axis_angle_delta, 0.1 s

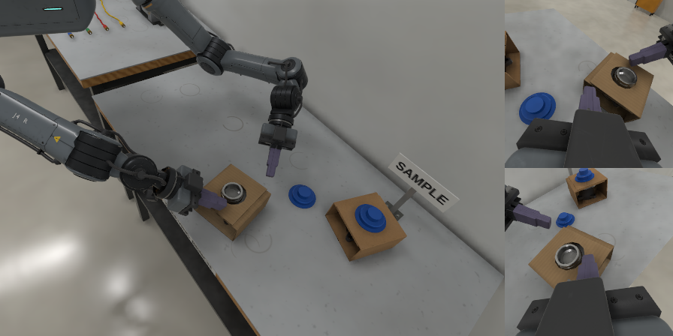R 617 314 94, 29 78 -56, 94 -35 0, 0. L 570 475 94, 72 -46 -52, -53 -85 1, 0. Base. Camera 954 156 710, -52 35 -78, 40 91 14

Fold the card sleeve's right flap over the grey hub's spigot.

right position: -1.1 -0.8 -0.1; rotation: -0.15 0.87 0.47 0.1
left position: 0.5 0.8 0.6; rotation: 0.02 0.19 0.98 11.7; gripper: 4.0
base: 0.0 0.0 0.0
